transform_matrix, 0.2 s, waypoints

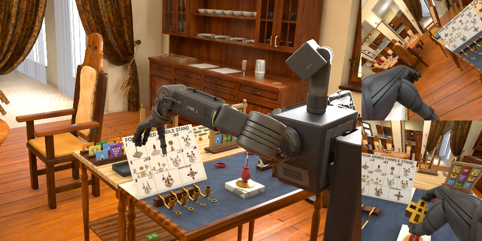R 561 -348 242, 17 51 -84, 94 -33 -1, 53, tips 12 7 105, 19 72 105, 5 72 105, -8 35 48, -18 34 44. L 341 454 476, 0 0 -100, -100 0 0, 81, tips 13 10 103, 18 -89 104, 3 -90 105, -11 -90 102, -24 -88 86. Base. Camera -557 1264 918, 67 -69 -28, -71 -70 3
right matrix: 0.284 0.943 0.172 0.561 0.794 -0.332 0.510 -0.348 0.538 -0.009 -0.843 0.242; gripper: 0.053; thumb: 0.012 0.007 0.105; index: 0.019 0.072 0.105; middle: 0.005 0.072 0.105; ring: -0.008 0.035 0.048; little: -0.018 0.034 0.044
left matrix: 0.000 -1.000 -0.002 0.341 -1.000 0.000 -0.001 0.454 0.001 0.002 -1.000 0.476; gripper: 0.081; thumb: 0.013 0.010 0.103; index: 0.018 -0.089 0.104; middle: 0.003 -0.090 0.105; ring: -0.011 -0.090 0.102; little: -0.024 -0.088 0.086
base: 0.000 0.000 0.000

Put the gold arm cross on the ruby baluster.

right matrix: 0.135 0.987 0.083 0.541 0.827 -0.158 0.540 -0.347 0.546 -0.004 -0.838 0.228; gripper: 0.038; thumb: 0.014 0.031 0.101; index: 0.019 0.061 0.105; middle: 0.005 0.059 0.103; ring: -0.008 0.035 0.047
left matrix: 0.000 -1.000 -0.002 0.341 -1.000 0.000 -0.001 0.454 0.001 0.002 -1.000 0.475
